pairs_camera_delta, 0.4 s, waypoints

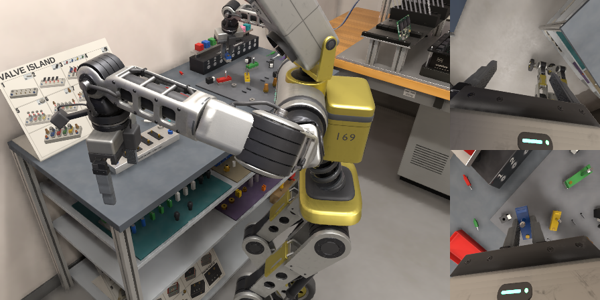R 6 -411 1717, -10 64 76, 94 -20 28, 22. L -197 51 762, -1 81 59, 15 -58 80, 110. Base. Camera 805, 1 -81 -59

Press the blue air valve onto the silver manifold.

R: position x=-80 y=+83 z=-101 rotation rx=-0.6 ry=-4.8 rz=-4.2 grip=-6 | L: position x=+0 y=+0 z=+0 | base forward=+0 left=+0 turn_left=+0.0
